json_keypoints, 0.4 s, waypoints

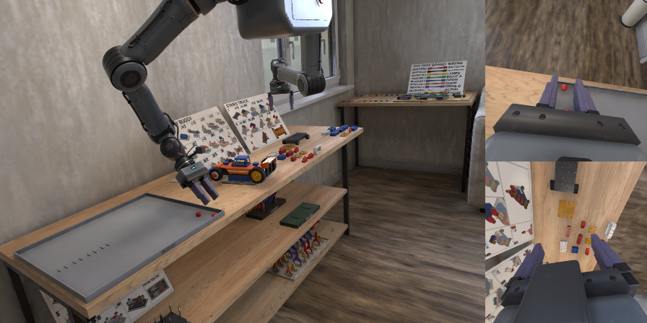R 358 -523 984, 0 0 -100, -94 -34 0, 94. L 168 260 832, -68 0 -73, 1 100 -1, 32. Base. Camera -574 986 1250, 60 -74 -29, -79 -60 -11
{"right": {"points": [358.4, -523.5, 1103.5, 412.0, -503.9, 983.5, 304.8, -542.9, 983.5]}, "left": {"points": [249.3, 260.7, 920.4, 168.0, 286.2, 832.0, 167.7, 234.4, 832.6]}, "base": [0.0, 0.0, 0.000]}

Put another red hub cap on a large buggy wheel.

{"right": {"points": [358.7, -523.7, 1103.9, 412.3, -504.1, 983.9, 305.2, -543.0, 983.9]}, "left": {"points": [243.1, 263.6, 915.8, 158.6, 288.5, 830.3, 159.2, 236.7, 830.4]}, "base": [0.1, -0.2, 0.000]}
